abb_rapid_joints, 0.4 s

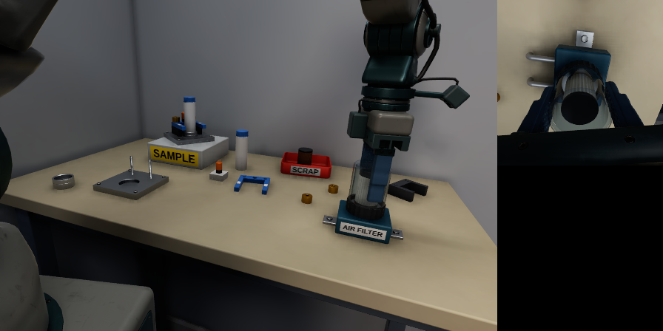R joints 78 32 33 102 -22 53 -122, 365 -403 937, -1 0 -100, -100 4 1, 55. Torso joints 488. Camera -85 -248 1109, 94 8 -32, 10 -99 4
MoveAbsJ [77.6,31.9,33.2,101.6,-21.7,53.0,-122.5], vmax, fine, tool0;
g_MoveTo 55.1;
Set_torso [487.7];

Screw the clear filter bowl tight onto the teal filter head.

MoveAbsJ [68.5,29.8,20.8,101.4,-13.1,51.6,-79.9], vmax, fine, tool0;
g_MoveTo 45.2;
